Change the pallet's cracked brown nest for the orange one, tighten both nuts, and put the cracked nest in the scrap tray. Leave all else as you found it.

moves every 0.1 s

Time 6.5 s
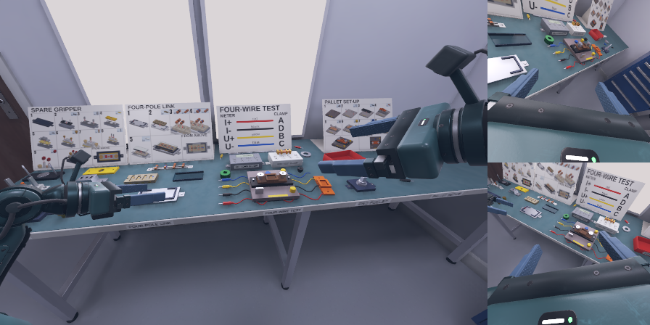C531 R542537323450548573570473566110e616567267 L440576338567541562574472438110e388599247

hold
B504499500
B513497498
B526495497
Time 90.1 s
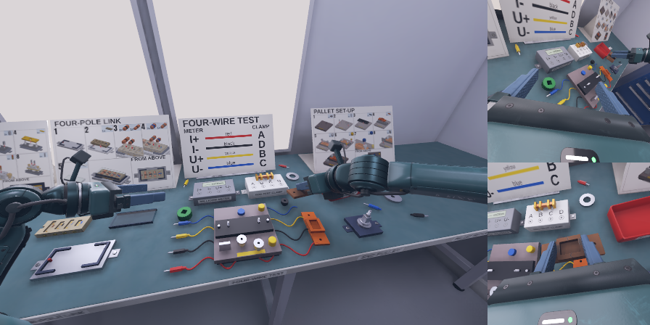C531 R551588359479569569595499530047e616530271 L440576338567541562574472438110e388599247

R553503521502499500500e513503483
R552504521503499501500e510505487
R553506522504499501500
R553507522505500501500
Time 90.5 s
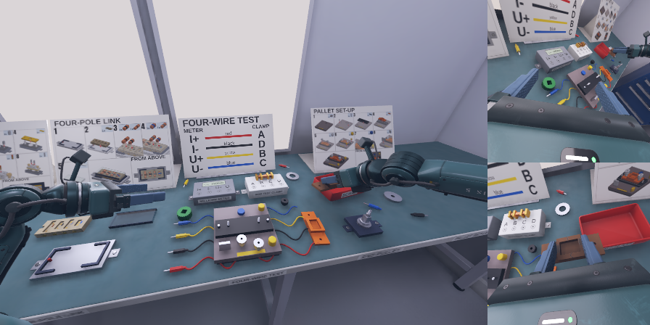C531 R574589369477566572595499532047e621532265 L440576338567541562574472438110e388599247

R554508522507500501500
R551508521508501502500
R543508517507501502500
R530506512505501501500
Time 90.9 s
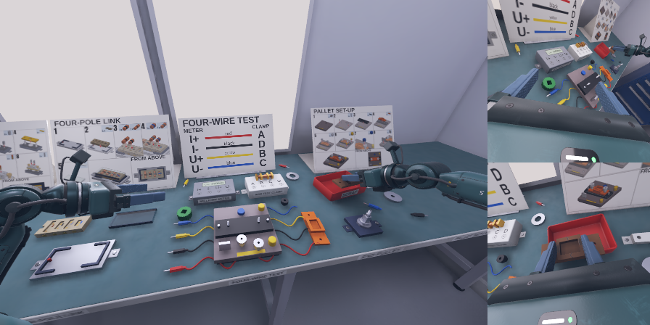C531 R596593377475558578595499531047e623542263 L440576338567541562574472438110e388599247

R516503506503501500500
hold
R500499500
hold
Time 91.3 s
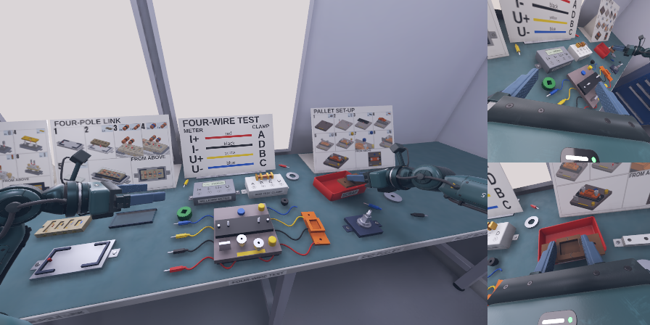C531 R600594379476556580595498530047e623545263 L440576338567541562574472438110e388599247

R499500501
R497501506
R494504512
R491507519501499500500
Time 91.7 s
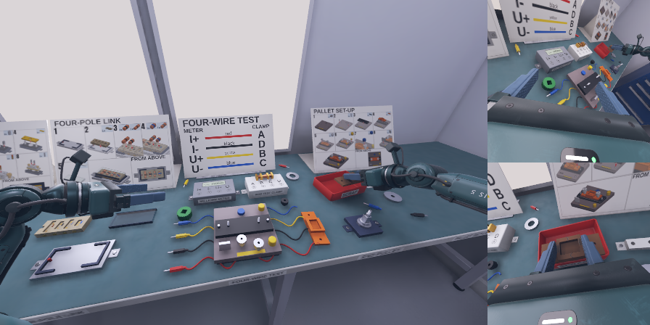C531 R598595383476555580595498530047e621546266 L440576338567541562574472438110e388599247

R489511524
R490515522
R493519516
R497522509
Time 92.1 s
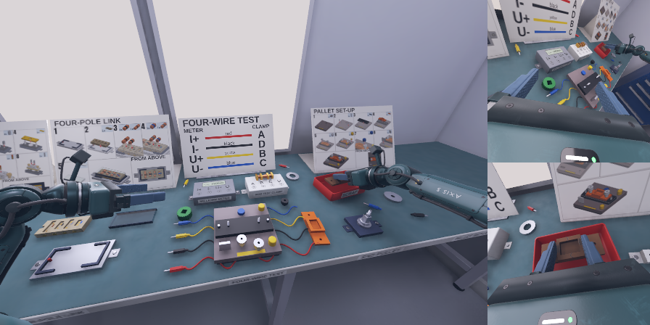C531 R594602391475555580595498531047e615552274 L440576338567541562574472438110e388599247

R499524503
R500520500
R500514500
R501508500
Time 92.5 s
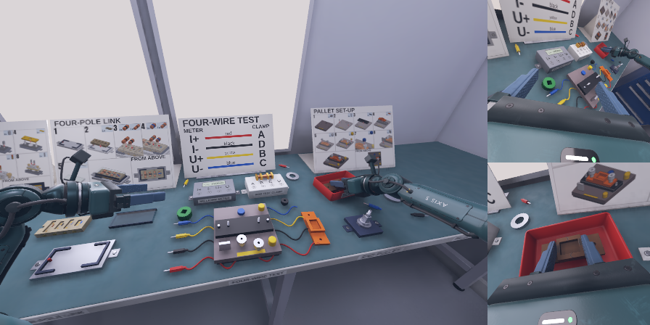C531 R594610392475555580595498531047e612558276 L440576338567541562574472438110e388599247

R501504500
R500502500
hold
hold
R499501500500500500519
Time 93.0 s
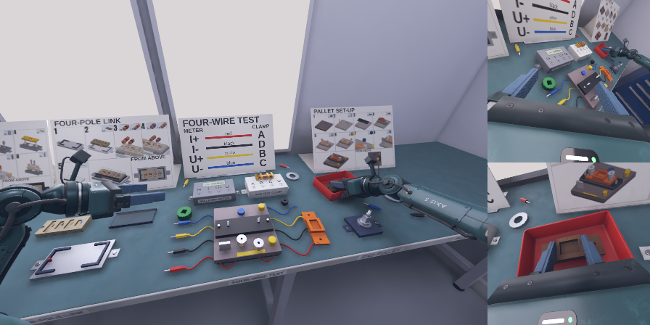C531 R595611392475555580595498531047e612559276 L440576338567541562574472438110e388599247

hold
hold
hold
hold
hold
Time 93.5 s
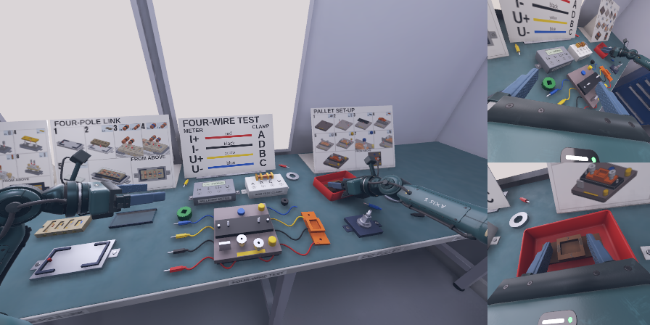C531 R594611392475555580595498531066e612559276 L440576338567541562574472438110e388599247

R500496500
R500490500
R500481499
R500472499
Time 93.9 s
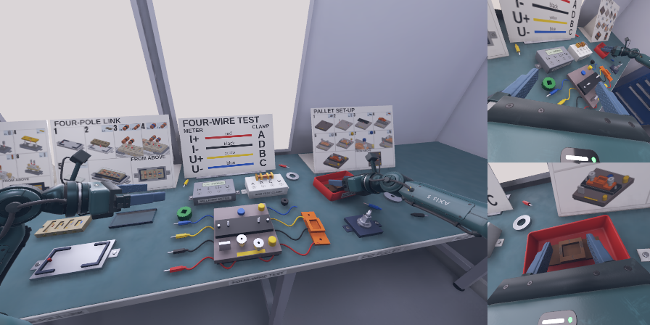C531 R594607392475555580595498531066e613556275 L440576338567541562574472438110e388599247

R499467497503499501500
R496469493507499503500
R493473487512499504500
R488478480516498505500
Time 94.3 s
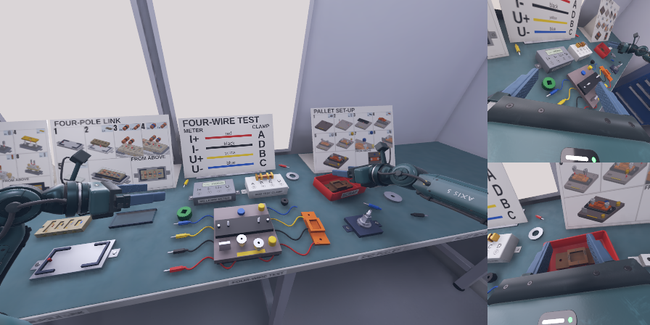C531 R593593388472545585595498532066e619551269 L440576338567541562574472438110e388599247

R486482474518498506500
R484486471516499506500
R480489470513500506500e512497478
R478492469510501505500e510491481
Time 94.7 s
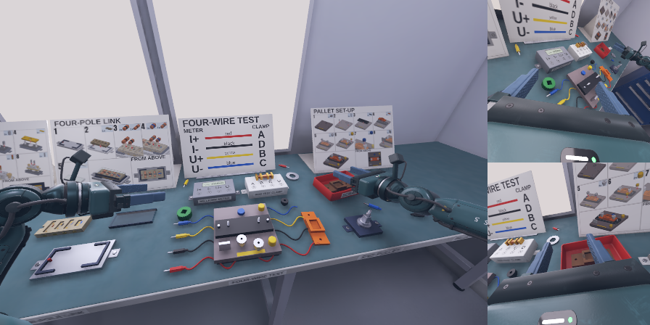C531 R585587376468521592594499533066e626552257 L440576338567541562574472438110e388599247

R479498468506502504500e507489487
R478500468502502503500
R476504467498503501500
R475508466494505500500
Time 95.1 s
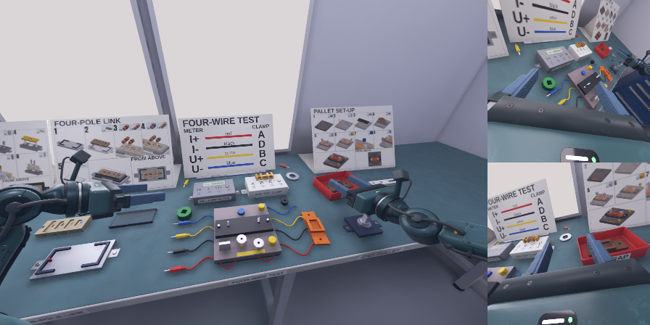C531 R576587361471516594596502529066e628546252 L440576338567541562574472438110e388599247

R475511466491506500500
R474514465487507499500
R472518464483509497500e495492511
R471521463480510495500e492495519
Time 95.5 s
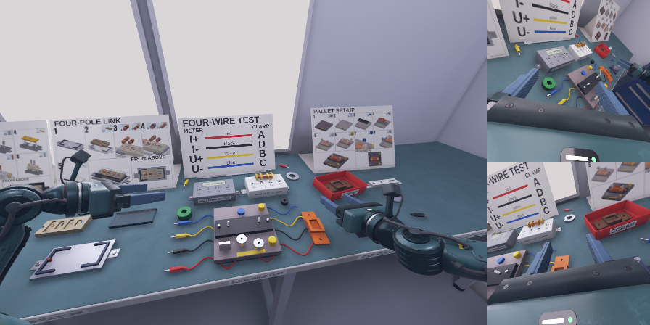C531 R564592345483534592599504516066e628541254 L440576338567541562574472438110e388599247

R474522466480508495500e487491526
R480517473483506496500
R487511483489505497500
R494504494495502499500
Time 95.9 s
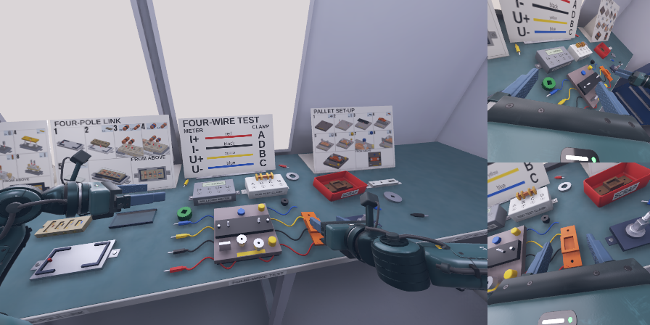C531 R556600333496556583600500505066e622538263 L440576338567541562574472438110e388599247

hold
R500500501500500500500
hold
hold
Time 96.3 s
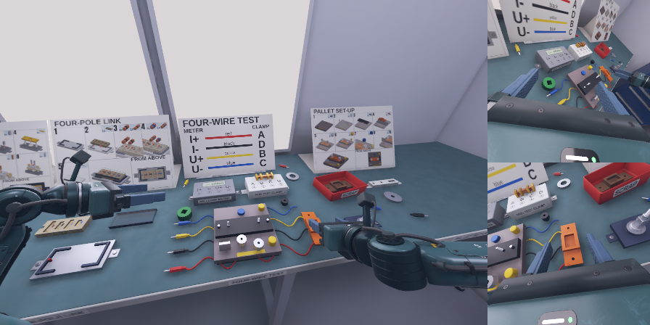C531 R556600333496557582600500505066e622537264 L440576338567541562574472438110e388599247

R500505503
R499511507
R498518510
R498521512500500499500
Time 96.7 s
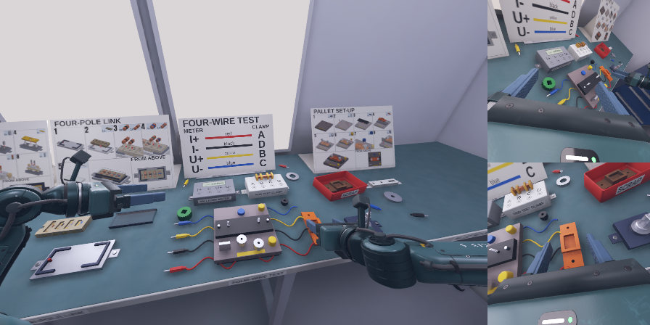C531 R555605336496557582600500505066e620540267 L440576338567541562574472438110e388599247

R499519510
R499515507
R499511504
R499507502
